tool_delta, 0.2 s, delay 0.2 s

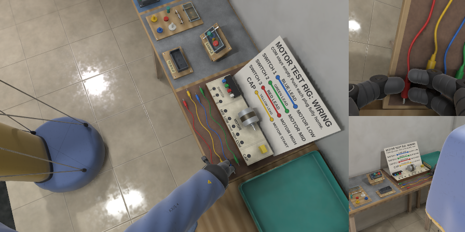R 193 1075 64, 23 97 11, 81 -25 53, 4, tips 0 -15 158, 15 11 160, -15 13 160. Base. Camera 1081, 0 96 29, 100 0 0

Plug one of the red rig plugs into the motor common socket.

R500499503500500500496t500503498i500497498m500496498 B500500500
